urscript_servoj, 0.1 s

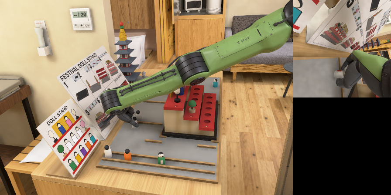R joints 34 56 19 -97 65, 196 -701 35, -46 37 -81, -63 -78 0, 20, tips 15 22 124, 15 72 126, 6 44 74, -10 40 66. Torso joints 775. Base. Camera 957 -208 592, -78 -43 -45, -45 89 -7
servoj([0.6004, 0.9824, 0.3307, -1.6885, 1.1389])
rq_move(201)
set_thumb([0.015, 0.022, 0.124])
set_index([0.015, 0.072, 0.126])
set_middle([0.006, 0.044, 0.074])
set_ring([-0.010, 0.040, 0.066])
set_torso([0.775])
set_base([0.000, 0.000, 0.0000])

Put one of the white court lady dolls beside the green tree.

servoj([0.5992, 0.9820, 0.3319, -1.6896, 1.1402])
rq_move(205)
set_thumb([0.015, 0.024, 0.124])
set_index([0.015, 0.069, 0.125])
set_base([0.000, 0.000, 0.0002])
